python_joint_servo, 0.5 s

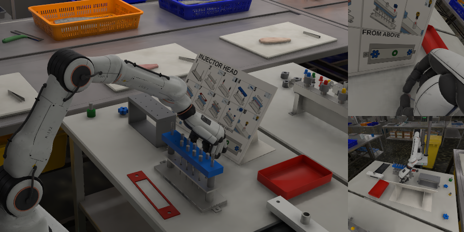R joints 1 27 93 -57 52 67, 726 -106 860, 0 0 -100, 58 -82 0, 0, tips 25 51 154, 27 77 157, 9 63 91, -14 59 82, -31 59 74. Torso joints 401. Base. Camera -425 -1088 1811, 62 63 -46, 72 -69 4
arm.servo_j([0.019, 0.464, 1.622, -0.988, 0.916, 1.164])
arm.gripper.move(0.000)
arm.move_thumb(0.025, 0.051, 0.154)
arm.move_index(0.027, 0.077, 0.157)
arm.move_middle(0.009, 0.063, 0.091)
arm.move_ring(-0.014, 0.059, 0.082)
arm.move_little(-0.031, 0.059, 0.074)
torso.move(0.401)
base.move(0.000, 0.000, 0.000)

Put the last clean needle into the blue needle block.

arm.servo_j([0.020, 0.454, 1.613, -0.979, 0.933, 1.139])
arm.move_thumb(0.025, 0.054, 0.153)
arm.move_index(0.027, 0.073, 0.155)
arm.move_ring(-0.015, 0.059, 0.082)
arm.move_little(-0.030, 0.058, 0.074)
